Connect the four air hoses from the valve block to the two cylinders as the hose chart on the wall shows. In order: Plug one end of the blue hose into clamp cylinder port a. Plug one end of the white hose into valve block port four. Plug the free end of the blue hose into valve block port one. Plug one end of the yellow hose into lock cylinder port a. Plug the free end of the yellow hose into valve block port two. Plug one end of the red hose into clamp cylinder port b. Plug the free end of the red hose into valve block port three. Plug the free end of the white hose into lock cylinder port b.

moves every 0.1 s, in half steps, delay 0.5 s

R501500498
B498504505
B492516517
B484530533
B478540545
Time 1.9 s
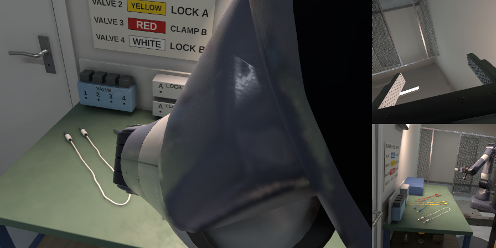C534 R551557312600506504495507600110e514494253

B476544550
B477544550
B480537543
B486526530
B494512514
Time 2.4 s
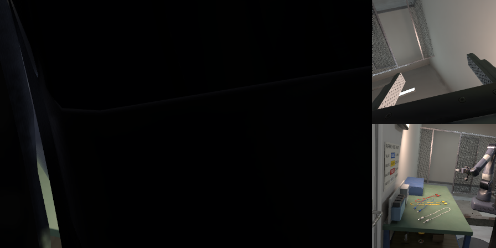C534 R536557316599506511488507599110e506494254

B500511511
B502522522
B502539537
B502549547
B502551550
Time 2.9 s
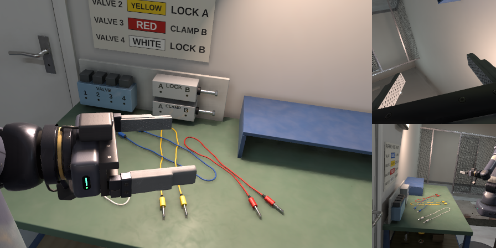C534 R502557321596506526474507596110e480494256

B502549548
B502539538
B502523523
hold
hold
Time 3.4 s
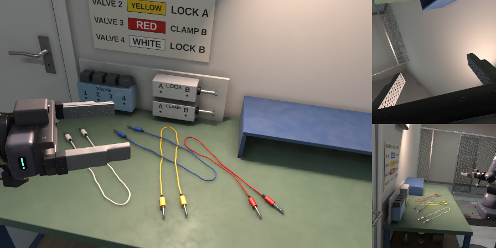C534 R477557332593506537462507592110e465494263

hold
hold
R500504503498504503460
R505510503495508507460
R505520506490514510460
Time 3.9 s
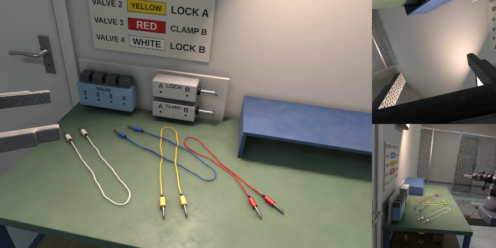C534 R456557338589506546454507588110e447494269

R507530507485520514460
R505536511485524518460
R504538512483524520460
R502540514484524523462
R500540514486526524500
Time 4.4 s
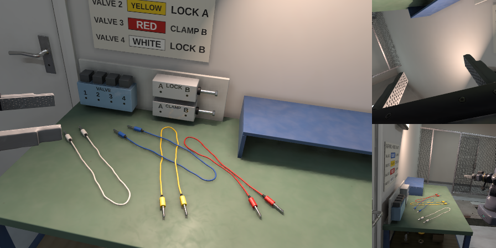C534 R456559338590510542457507590095e446494270

R497540515486524524500
R496542517486522527500
R496544519488524528500
R494544523488524528500
R492542526489522529500
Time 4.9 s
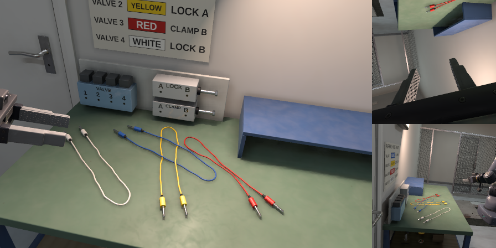C534 R457569341593532518477515596050e441495278

R490540528492520529500
R491542530494520530500
R489542534494522533500
R488540538497520532500
R490540542497520532500
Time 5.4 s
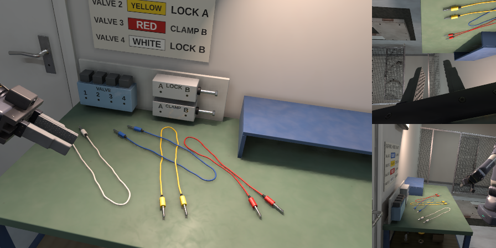C534 R455581347583555492494524597034e437498290

R491538545500520532500
R492538550501520533500
R493536551503518534500
R495534555506518533500
R497530559507518532500
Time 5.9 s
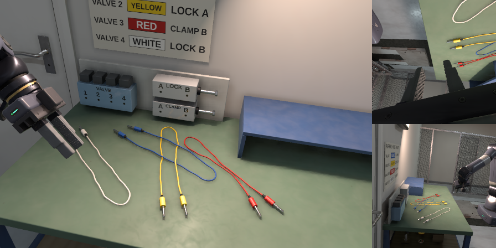C534 R451592356561575474506529596034e437502302

R501530562509518533500
R506528565511516532500
R508526569511518532500
R511524571514518532500
R515522572515516530500
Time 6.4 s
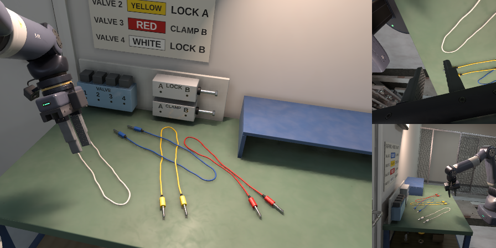C534 R449602371530590467514530594034e442509315

R523520575518518530500
R526520574519518528500
R530516575520516527500
R536514577522518528500
R542514576523518526500
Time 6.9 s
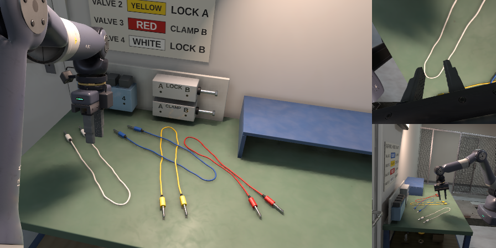C534 R451610390497597475522525594034e450517327

R544514573523518523500
R548514575524518524500
R550516572526518523500
R546520564523518519500
R535524554520514514500
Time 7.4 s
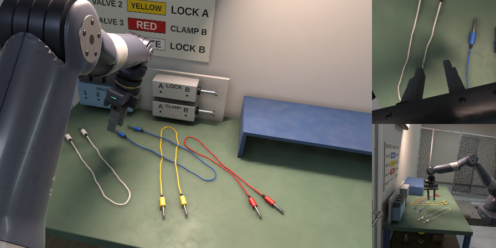C534 R459615411469595495532515593034e461527336

R520528538515510510500
R506528526510508507500
R496520512
R495510504
R496504499
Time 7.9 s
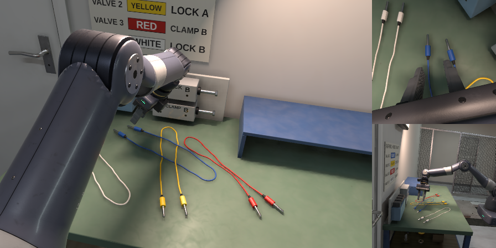C534 R471620430452585521545504589034e473540342

hold
hold
hold
hold
hold
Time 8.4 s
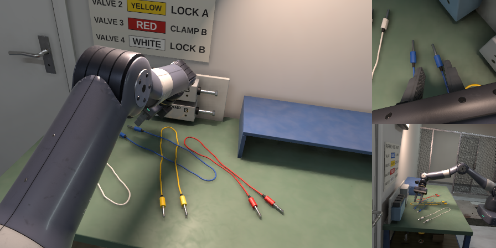C534 R472626436450582528549500587034e476547345

hold
R501496496
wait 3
R499510502
R495522507501502498495
R494534513
R491540513500502500500
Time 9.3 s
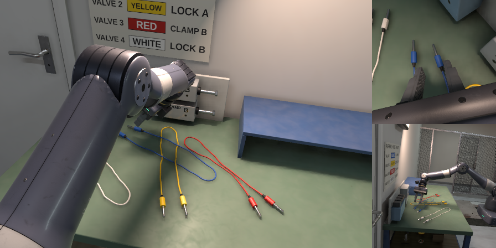C534 R472625435450582528549500587034e476546345

R490538510
R490526508
R492514504
R496506502
R497502500
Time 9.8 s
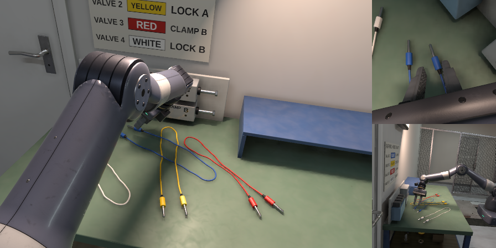C534 R471631438451582528549500587029e476549346

hold
hold
R500498497502500501471
hold
R501498498
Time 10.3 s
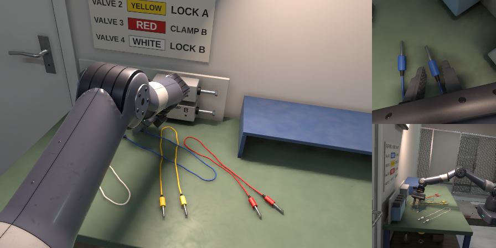C534 R469637440451582528550500587029e475555349

R501498498
hold
hold
R501496498
R501488498
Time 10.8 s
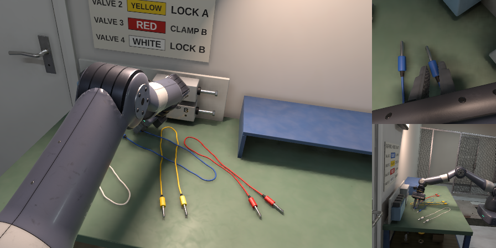C534 R469637439450582529550500587014e475555349

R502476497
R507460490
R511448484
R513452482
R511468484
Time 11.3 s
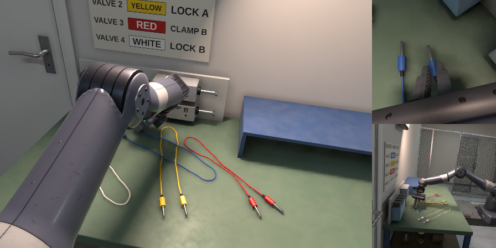C534 R469637440450582529550500587013e475555349

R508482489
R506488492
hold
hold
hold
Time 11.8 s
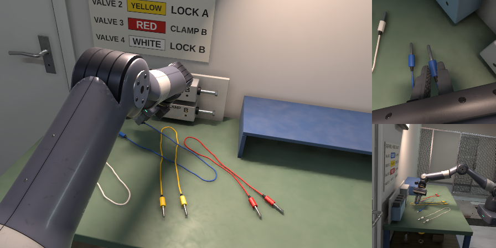C534 R471626437450582529550500587014e475547346

R501498498498504499500
R502498497498512499500
R505496496500520500500
R508494496500528500500
R511494495500534500500
R509494494501536498500
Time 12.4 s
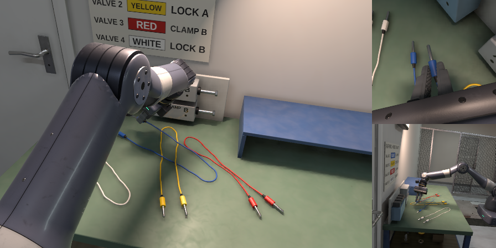C534 R472625436450582529550500587013e476545344

R509494494501536498500
R511494495500534500500
R512496494500536500500
R510498492500536500500
R509496494500536500500
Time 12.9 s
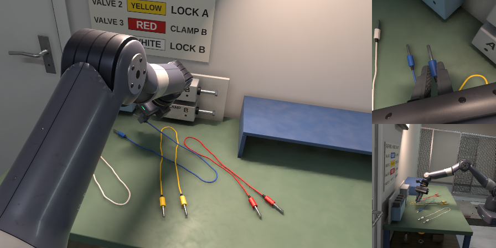C534 R474624435458582538567500574013e474539341

R510496497500534500500
R511498495500536500500
R509500494500536500500
R509500494500536500500
R511504495498536499500
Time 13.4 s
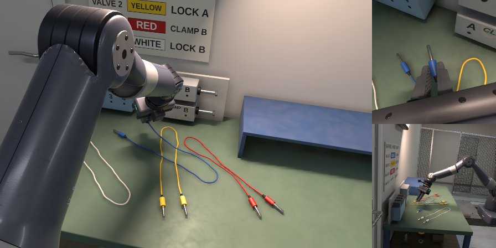C534 R477623434473582550588500548013e471530336

R511504498498536499500
R510506502500534500500
R511508512502532501500
R514510522502530501500
R512512525499520502500
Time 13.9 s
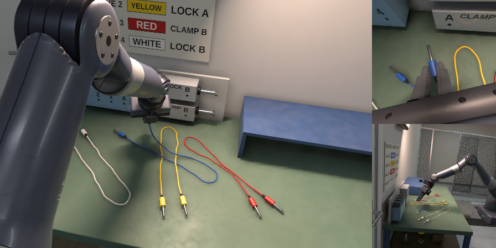C534 R479624433491583556599500516013e467526334

R507512525499512502500
R505506518500506500500
R503502510
R503500502
hold
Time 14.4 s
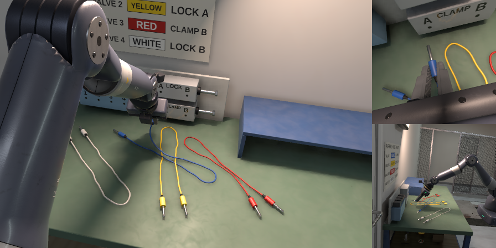C534 R482626436509583555599499485013e463528336

hold
hold
R503498507502500501500
R505500513
R506502516
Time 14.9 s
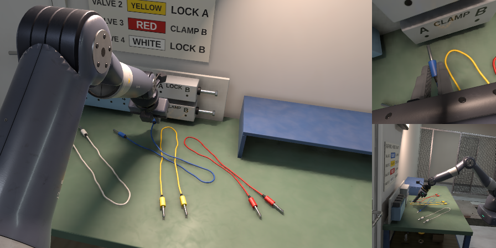C534 R484628440512583554598499480013e463532340

R504500515
R504498512
R502498514
R505498518
R506498523
R506498526
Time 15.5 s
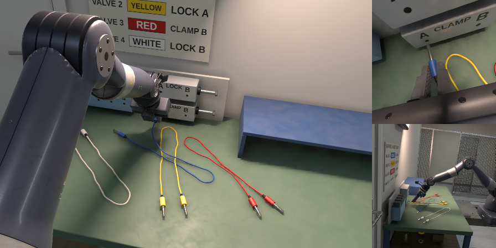C534 R485629443511583555598500480013e464534341

R505498528
R506498526
R506498526
hold
R504498512
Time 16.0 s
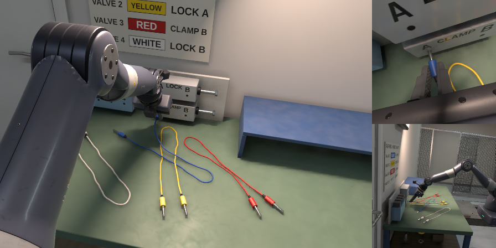C534 R486629448511583554598500480013e464539344

hold
hold
R503498507
R502498501
R501498498
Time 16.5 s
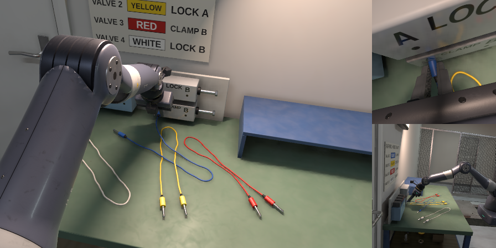C534 R486629452511584553598500480013e465543346

R500498497
hold
hold
R500498497502500501522
hold
